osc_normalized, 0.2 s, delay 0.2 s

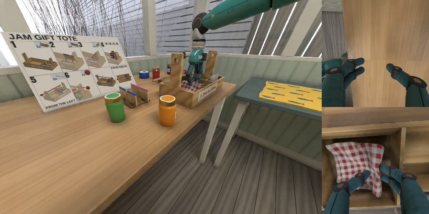R 439 -560 64, 0 0 -100, 0 -100 0, 21, tips 0 -20 146, 12 19 147, -12 18 147. L 421 297 141, 0 0 -100, 100 0 0, 49, tips 0 34 146, 12 -33 146, -12 -32 146. Base. Head -45 30. Camera 172 -64 225, 61 -61 -50, -71 -71 0

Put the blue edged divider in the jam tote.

[-0.009, 0.000, 0.025, 0.000, 0.000, 0.000, 0.59, 0.000, 0.000, 0.000, 0.000, 0.000, 0.000, 0.000, 0.000, 0.000, 0.000, 0.000, 0.000, 0.000, 0.000, 0.000, 0.21, 0.000, 0.000, 0.000, 0.000, 0.000, 0.000, 0.000, 0.000, 0.000, 0.000, 0.000, 0.000, 0.000, 0.000]
